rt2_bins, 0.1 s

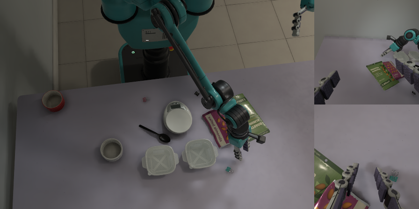R 740 246 803, 29 26 -92, 68 -74 0, 38. L 420 501 1083, 85 -23 -47, -6 -93 35, 116. Camera 992 -157 1980, -40 7 -92, 14 99 1

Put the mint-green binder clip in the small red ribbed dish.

0 135 117 128 128 128 128 171 128 128 128 128 128 128 0
